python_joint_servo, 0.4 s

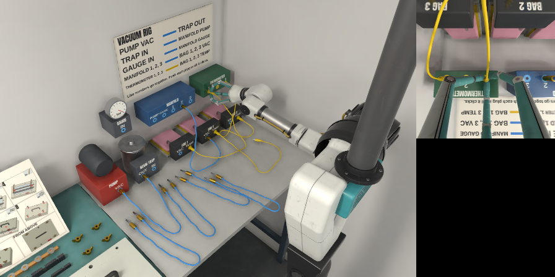R joints 19 33 -7 83 24 -32 -49, 780 -502 195, 92 -6 -38, 25 85 46, 6, tips 0 -8 198, 9 3 199, -7 7 198. Torso joints 533. Base. Camera -149 555 1101, 51 -57 -64, -74 -67 0
arm.servo_j([0.332, 0.581, -0.128, 1.448, 0.410, -0.559, -0.851])
arm.gripper.move(0.006)
arm.move_thumb(0.000, -0.008, 0.198)
arm.move_index(0.009, 0.003, 0.199)
arm.move_middle(-0.007, 0.007, 0.198)
torso.move(0.533)
base.move(0.000, 0.000, 0.000)

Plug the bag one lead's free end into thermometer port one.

arm.servo_j([0.363, 0.575, -0.144, 1.411, 0.417, -0.549, -0.861])
arm.gripper.move(0.027)
arm.move_thumb(0.000, 0.013, 0.189)
arm.move_index(-0.024, -0.010, 0.183)
arm.move_middle(0.017, -0.013, 0.185)
